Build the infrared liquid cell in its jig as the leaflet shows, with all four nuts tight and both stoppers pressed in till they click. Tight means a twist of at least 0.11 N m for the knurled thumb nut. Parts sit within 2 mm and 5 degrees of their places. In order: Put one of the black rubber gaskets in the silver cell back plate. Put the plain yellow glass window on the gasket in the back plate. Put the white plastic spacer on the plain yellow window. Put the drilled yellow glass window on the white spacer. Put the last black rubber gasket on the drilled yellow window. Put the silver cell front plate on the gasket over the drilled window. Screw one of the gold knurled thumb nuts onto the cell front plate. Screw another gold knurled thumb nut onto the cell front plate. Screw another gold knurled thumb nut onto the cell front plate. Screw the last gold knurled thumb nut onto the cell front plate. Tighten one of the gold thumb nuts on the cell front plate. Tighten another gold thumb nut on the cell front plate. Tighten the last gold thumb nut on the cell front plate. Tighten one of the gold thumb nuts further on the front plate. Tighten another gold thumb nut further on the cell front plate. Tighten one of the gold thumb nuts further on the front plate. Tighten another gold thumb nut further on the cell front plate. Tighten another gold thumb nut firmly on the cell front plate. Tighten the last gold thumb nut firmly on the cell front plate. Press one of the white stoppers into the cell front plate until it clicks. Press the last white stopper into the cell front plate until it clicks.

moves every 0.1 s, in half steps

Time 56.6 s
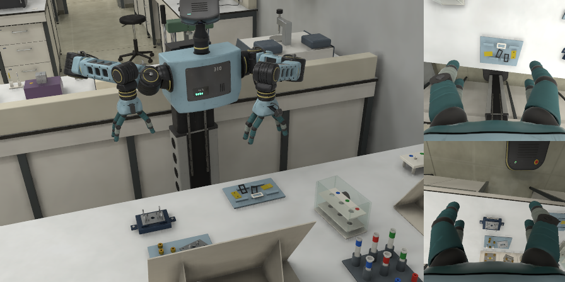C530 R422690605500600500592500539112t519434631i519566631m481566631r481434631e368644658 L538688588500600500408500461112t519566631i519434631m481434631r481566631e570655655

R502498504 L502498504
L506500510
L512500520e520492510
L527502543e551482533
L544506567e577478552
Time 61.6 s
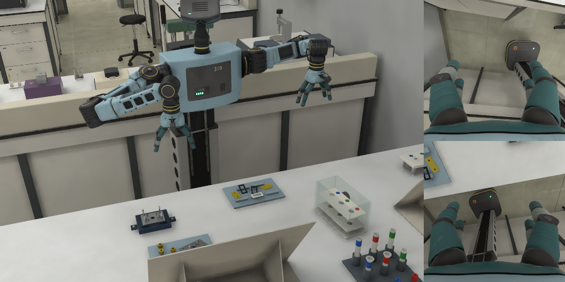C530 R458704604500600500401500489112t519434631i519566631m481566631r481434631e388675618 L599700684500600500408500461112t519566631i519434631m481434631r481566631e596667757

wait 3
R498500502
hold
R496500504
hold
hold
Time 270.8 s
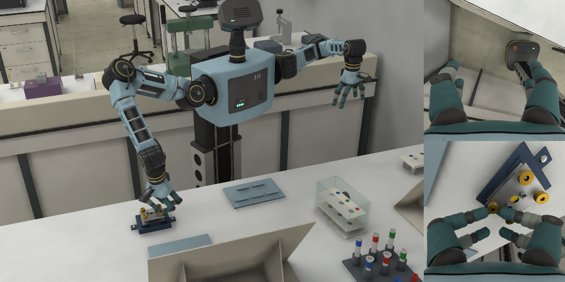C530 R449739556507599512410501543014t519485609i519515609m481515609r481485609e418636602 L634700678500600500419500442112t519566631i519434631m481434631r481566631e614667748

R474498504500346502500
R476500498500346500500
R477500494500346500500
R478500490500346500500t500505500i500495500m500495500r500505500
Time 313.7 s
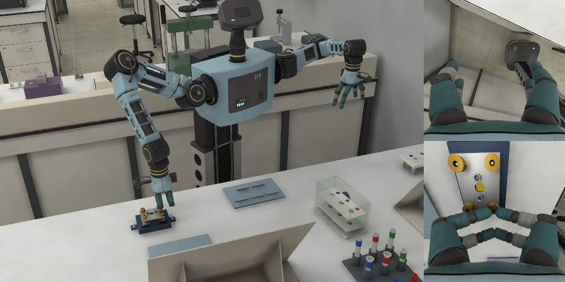C530 R449740562504600500477501597005t519489609i519510609m481505607r481495607e419630606 L634700678500600500419500442112t519566631i519434631m481434631r481566631e614667748

R499502498500528500500
R499502498500522500500e498504500
R499502498500520500500
R499502498500518500500
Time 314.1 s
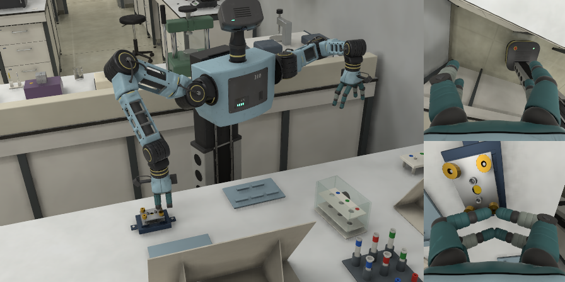C530 R450740561504600500491501600005t519489609i519510609m481505607r481495607e419630606 L634700678500600500419500442112t519566631i519434631m481434631r481566631e614667748

R497502497500518500500
R497502497500526500500
R497502495500534498500
R497502497500530498500
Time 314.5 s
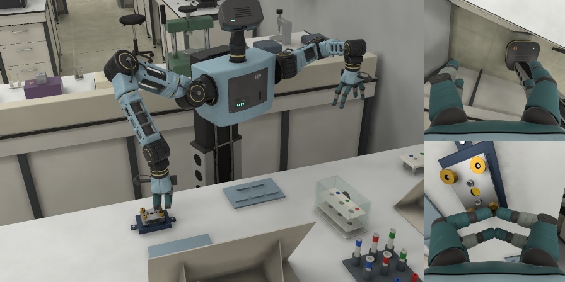C530 R450740560504600499504500600005t519489609i519510609m481505607r481495607e420630605 L634700678500600500419500442112t519566631i519434631m481434631r481566631e614667748

hold
hold
hold
hold
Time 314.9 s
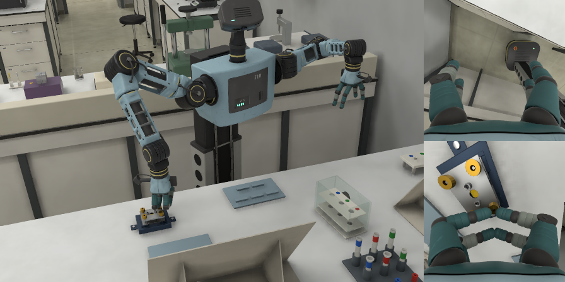C530 R450740560504600499512500599005t519489609i519510609m481505607r481495607e420630605 L634700678500600500419500442112t519566631i519434631m481434631r481566631e614667748

R498500501
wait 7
Rt500507495i500490493m500493495r500507495
Rt500504498i500495497m500496498r500504498
Rt500499500i500501500m500501500r500499500
Rt500497500i500503500m500502500r500498500
R498502501500498500500t500495500i500505500m500504499r500496499
hold
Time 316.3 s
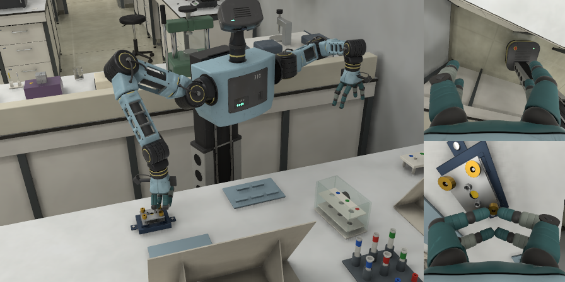C530 R449741560504600499511500599011t519485609i519513609m481508607r481492607e420630605 L634700678500600500419500442112t519566631i519434631m481434631r481566631e614667748

Rt500499500m500506500r500494500
R500500502m500505501r500495501
Rm500505502r500495502
hold
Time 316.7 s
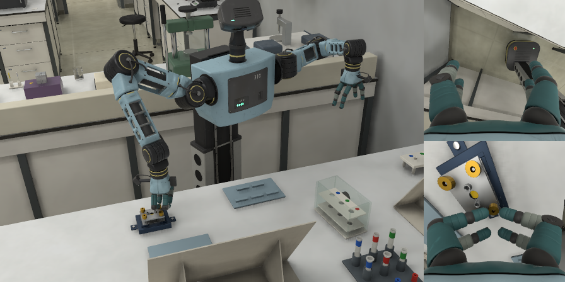C530 R449741560504600499511500599013t519485609i519515609m481514608r481486608e420630605 L634700678500600500419500442112t519566631i519434631m481434631r481566631e614667748

hold
R500492500500498500500
R500484498500490500500
R503484495500466500500
R505490489500440500500
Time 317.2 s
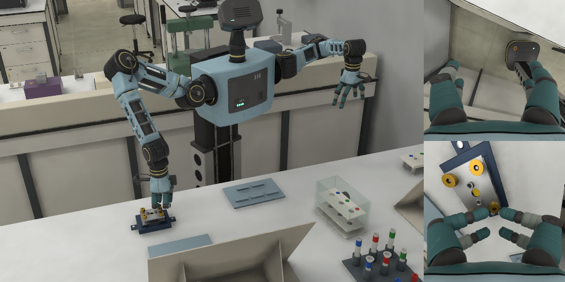C530 R450739560504600500505500600013t519485609i519515609m481515609r481485609e420630606 L634700678500600500419500442112t519566631i519434631m481434631r481566631e614667748

R506496483500410500500
R505500479500394500500
R503500478498394500500
R501502480498404500500
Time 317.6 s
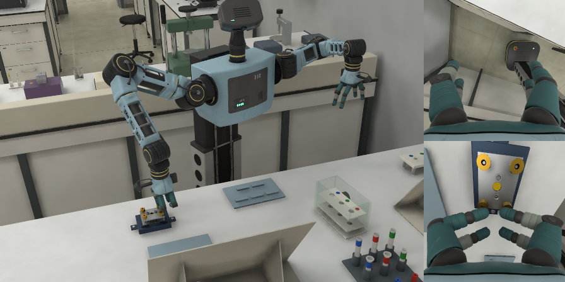C530 R451739557504600502455500590013t519485609i519515609m481515609r481485609e418633604 L634700678500600500419500442112t519566631i519434631m481434631r481566631e614667748

R500506485498432501500
R500514494500458500500
hold
hold
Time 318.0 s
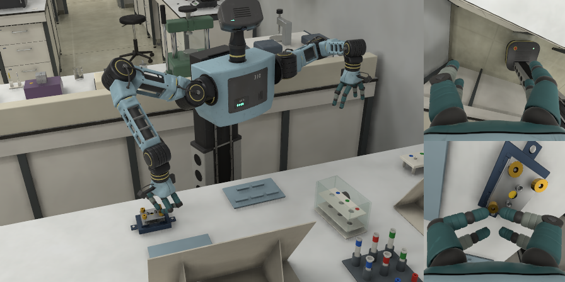C530 R451740555503600503430500572013t519485609i519515609m481515609r481485609e417636602 L634700678500600500419500442112t519566631i519434631m481434631r481566631e614667748

hold
hold
hold
R500500500500502502500
R500500498t500504500i500495500m500495500r500505500
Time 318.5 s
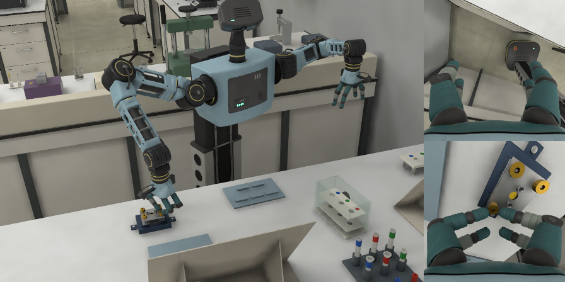C530 R451741555503600503430500572013t519485609i519515609m481515609r481485609e417636602 L634700678500600500419500442112t519566631i519434631m481434631r481566631e614667748

hold
R500500500498502500500t500504500
R500500500498502500500i500495500m500495500r500505500
Rt500499500i500501500m500495500r500505500
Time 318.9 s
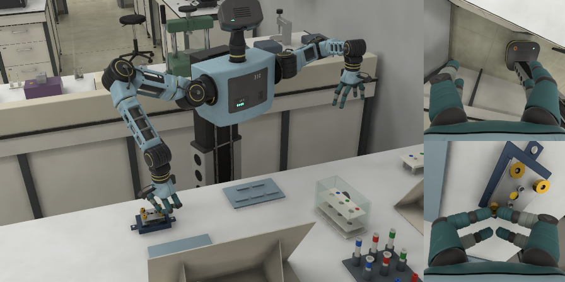C530 R451740554502600502431500572005t519489609i519510609m481509609r481491609e417636602 L634700678500600500419500442112t519566631i519434631m481434631r481566631e614667748

R500502500500504500500i500501500m500495500r500505500
R500502500t500501500i500499500m500500499r500500499
Rt500505497i500492495m500495495r500505495
R500500502500502500500i500493496
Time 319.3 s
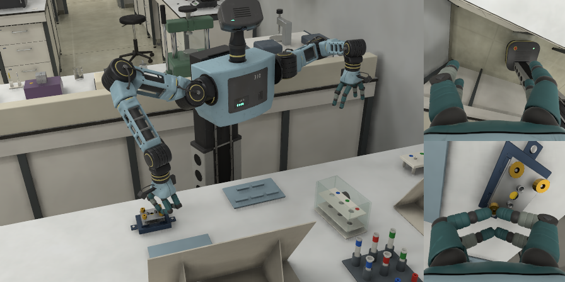C530 R451741554502600502432500573005t519489608i519510609m481506608r481494608e417636602 L634700678500600500419500442112t519566631i519434631m481434631r481566631e614667748

R500500502500502500500t500503498i500495497m500497497r500503497
R500500500500506500500i500494497m500497498r500503498
R502500499500518500500t500504498i500493496
R503500497500532500500m500496497r500504497
